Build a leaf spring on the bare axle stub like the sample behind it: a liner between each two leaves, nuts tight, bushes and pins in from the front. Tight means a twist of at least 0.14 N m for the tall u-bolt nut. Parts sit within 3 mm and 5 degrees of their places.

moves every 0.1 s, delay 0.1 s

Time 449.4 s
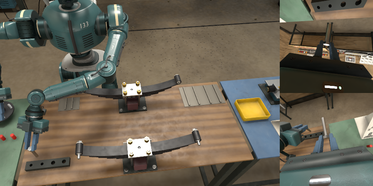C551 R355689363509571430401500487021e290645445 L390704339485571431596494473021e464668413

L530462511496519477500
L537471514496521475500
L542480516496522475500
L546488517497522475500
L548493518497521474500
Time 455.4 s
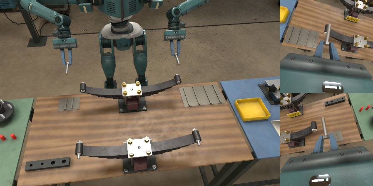C551 R409689447509571430401500488021e344645529 L551688465509571430401500488021e603641551

R500501508 L498509505
R506508506 L497522502
R512516504 L496533501
R520527503 L495541500
R526535503501499500500 L495543500
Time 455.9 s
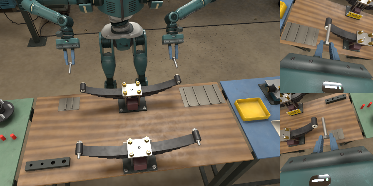C551 R412693450508571430401500488021e344646529 L550698466509571430401500487021e603644550

R529538504 L496536501
R528536504 L497525501499501500500e498506492
R522529504 L498513501
R516521503
R508511502 L500500500
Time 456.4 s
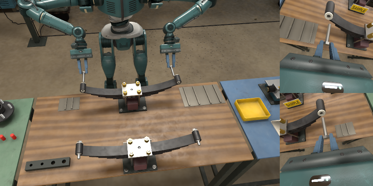C551 R425711452509571431401500487021e352646513 L548713466509570429401500488021e602648545

hold
hold
hold
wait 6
R499500499
hold
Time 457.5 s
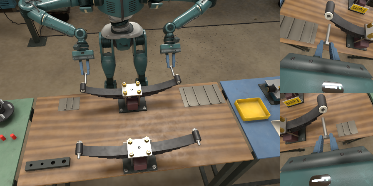C551 R426713452509572431401500487021e354647510 L548712466509570429401500488021e602648545

R500500500
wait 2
R499498499 L501498500
R498495499e499494502 L502496499
R498494499 L503494499
R499494499 L503494499
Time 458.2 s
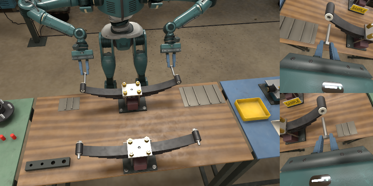C551 R425712452509571431401500487021e354646511 L549711466509570429401500488021e602648545

R499495499 L503495499
R498495498 L503495498499499500500
R498495498 L503495498
R498495498 L502495498
R499496497 L502497497
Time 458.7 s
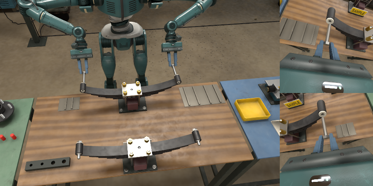C551 R425709451509572431401500487021e353645512 L550709465509570429401500487021e603648547

R500497496 L501498496
R500499495 L501499495
R500499495 L501500494
R501500495 L501500494
R501500495 L500500494
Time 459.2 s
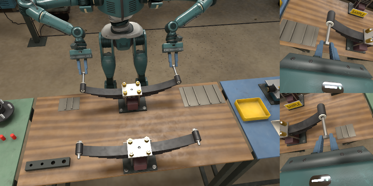C551 R425708449509572431401500487021e353644512 L551708463509570429401500487021e603647546

R501500494 L501500494
R501499494 L501500495
R501499495 L501500495
R501499495 L501500494
R501499494 L501499494
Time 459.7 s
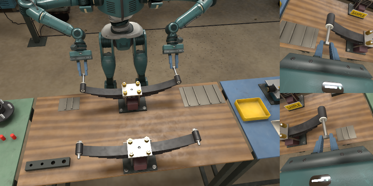C551 R425708446509572431401500487021e354644510 L551708460509570429401500487021e602647544

R501500494 L500499495
R501500495 L500500495
R501499495 L501500494
R501499495 L501500494
R501499494 L501500494
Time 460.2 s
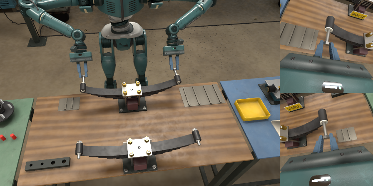C551 R425708443509572431401500487021e356644509 L552708457509570429401500487021e601647542

R501499494 L501500494
R501499495 L501499494
R501500495 L501499495
R501500495 L501500495
R501499494 L501500494
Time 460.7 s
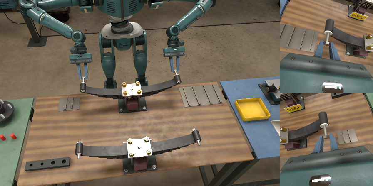C551 R426708440509572431401500487021e357644507 L552708454509570429401500487021e600646540

R501499494 L501500494
R501499495 L500499494
R501499495 L501499495
R501499494 L501500495
R501499494 L501500495
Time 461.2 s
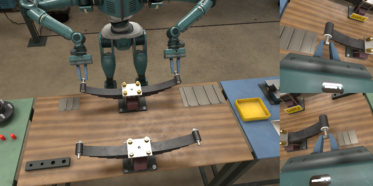C551 R426708437509572431401500487021e358643506 L552708451509570429401500487021e599646539

R501499495
R501499495 L500499499
hold
hold
hold
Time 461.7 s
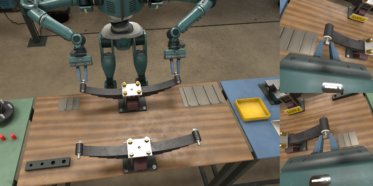C551 R426708435509572431401500487021e359643505 L552708450509570429401500487021e599646538

R500499500499500500514 L500500500500500500514
R500499500499500500510 L500500500500500500510
hold
hold
R499502503 L500501503
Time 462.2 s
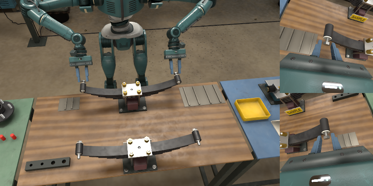C551 R427708435509571430401500487031e359643505 L552708449509570429401500487031e599646538

R499502507 L500501507
R499502510 L499501510
R498502510 L499500511
R499502507 L498501508e502498504
R499501503 L499500504
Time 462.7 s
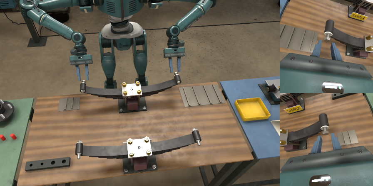C551 R426709439509571430401499487031e358644506 L552708454509570429401500487031e600647540

hold
hold
R501499500500500500476 L501501500500500500476
R500499501
R500500501 L500500501
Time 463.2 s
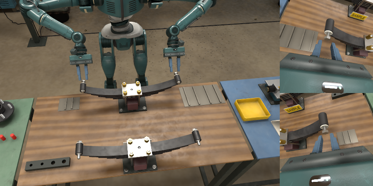C551 R426709439509571430401500487020e357644507 L552709454509570429401500487025e600646540

hold
hold
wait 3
R500500499 L500500499
R501500497 L501500497
R501500495 L501500495
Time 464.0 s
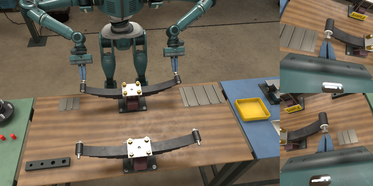C551 R426709439509571430401500487003e357644507 L552708454509570429401500487003e600646540

R501500495 L500501495
R500500495e504496497 L500501496
R500500495 L500500496
R501499495 L501499495
R501500495 L501500495
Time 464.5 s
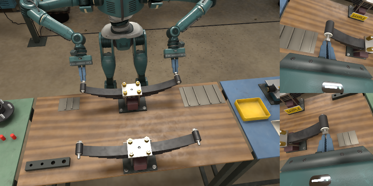C551 R426709436509571430401500487003e359643505 L552709452509570429401500487003e600646539

R501500494 L501500495
R501500495 L500500496
R501500495 L500500495
R501500494 L501500495
R500500500 L500500501
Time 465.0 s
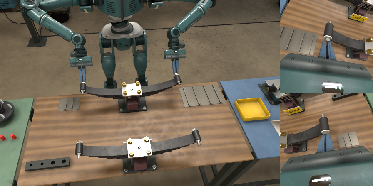C551 R427709435509571430401499487003e360643504 L552708450509570429401500487003e599646537

hold
hold
hold
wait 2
L500501499
L500501498
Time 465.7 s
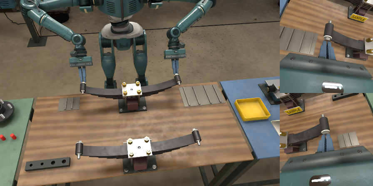C551 R427709435509571430401500487003e360643504 L552708450509570429401500487003e599646538

L501500497
L501500496
L500500496
L500500500
hold
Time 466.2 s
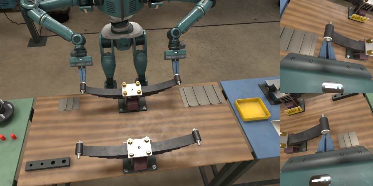C551 R427709435509571430401500487003e360643504 L553708449509570429401500487003e599646537

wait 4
L499500499
L499500497
L500500496
L500500496
hold
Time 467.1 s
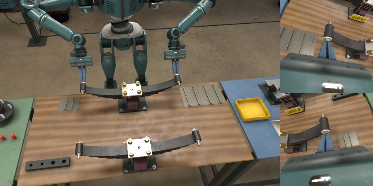C551 R427709435509571430401500487003e360643504 L553708449509570429401500487003e599646537

L500500496
hold
hold
L500500495
L500500494
hold
hold
hold
L500500493
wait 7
L500500493
hold
hold
R500501501 L500500495
R499500504 L500500497
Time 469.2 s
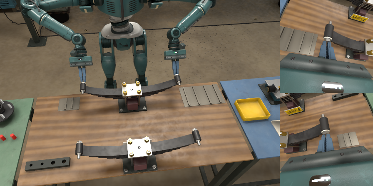C551 R427709435509571430401499487003e360643504 L553708448509570430401500487003e598646536

R499499506 L499500499
R498496508500500500506 L499500501
R497489515 L499500503
R494480521500500500521 L499499506
R491467522 L498496511
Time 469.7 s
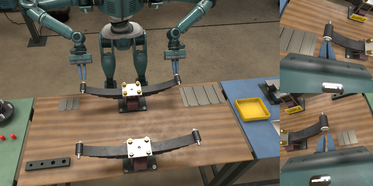C551 R426707439509571430401500487009e357643507 L552709449509570429401500487003e599646537

R489460518500500500521 L498492515500500500512
R491464513 L498482519
R493474509500501500500 L498472521500500500528
R496486505 L498465521501500500500
L499464519501500500517
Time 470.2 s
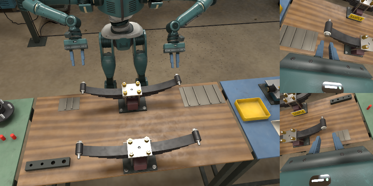C551 R421690448509571430401500487039e350640518 L551701457509570429401500487022e602645544

L499470514
L500479510
L500490505
hold
L500500500
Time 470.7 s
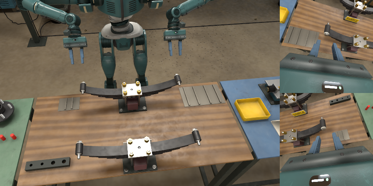C551 R421689448508571430401500488039e350640519 L551688464509570430401500488039e604642551

hold
hold
hold
hold
hold
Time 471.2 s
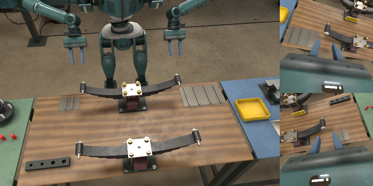C551 R421689448508571430401500488039e350640519 L551688464509570430401500488039e604642551

hold
hold
hold
hold
hold
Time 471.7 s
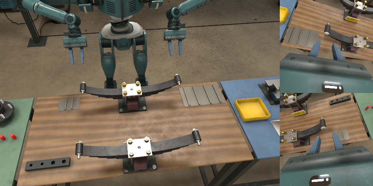C551 R421689448508571430401500488039e350640519 L551688464509570430401500488039e604642551

done
